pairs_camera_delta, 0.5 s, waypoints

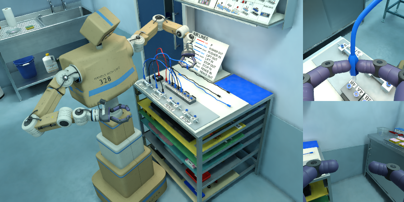R -102 57 1290, 100 -7 7, 10 57 -82, 40, tips 0 -28 130, 0 28 131. L 237 -217 1779, -11 90 -41, -98 -2 21, 6, tips 0 12 129, 0 -11 130. Base. Camera 1157, -10 -81 -58

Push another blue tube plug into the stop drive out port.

R: position x=-1 y=+0 z=+0 rotation rx=+0.0 ry=+0.1 rz=-0.1 grip=-1 index index_x=+0 index_y=+0 index_z=+0 | L: position x=+4 y=+50 z=-76 rotation rx=-14.6 ry=-18.0 rz=-13.5 grip=-6 thumb thumb_x=+0 thumb_y=-11 thumb_z=-6 index index_x=+0 index_y=+19 index_z=-13 | base forward=+0 left=+0 turn_left=+0.0
